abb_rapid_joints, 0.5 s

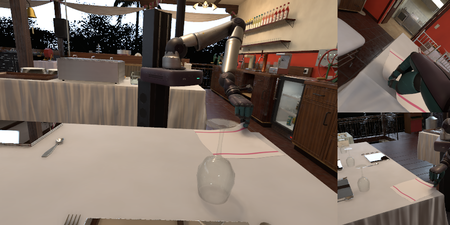R joints -54 68 -45 126 27 -27 48, 495 -27 35, 25 -18 -95, 79 -53 31, 0, tips 14 41 124, 17 52 126, 6 44 67, -10 41 60, -21 41 54. Torso joints 674. Camera 773 -811 285, -65 71 -27, 73 68 6
MoveAbsJ [-54.4,67.6,-44.5,126.1,26.9,-27.0,48.4], vmax, fine, tool0;
g_MoveTo 0.0;
Set_thumb [14.2,41.0,124.4];
Set_index [16.6,51.5,125.6];
Set_middle [6.2,43.9,67.3];
Set_ring [-9.6,40.7,60.0];
Set_little [-21.2,40.8,53.8];
Set_torso [673.5];

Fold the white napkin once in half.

MoveAbsJ [-14.5,44.4,-23.4,115.8,-13.3,-5.1,43.2], vmax, fine, tool0;
Set_thumb [15.0,47.9,122.7];
Set_index [17.6,44.5,123.8];
Set_middle [6.2,43.9,66.1];
Set_ring [-10.6,41.7,59.0];
Set_little [-20.9,40.9,53.3];
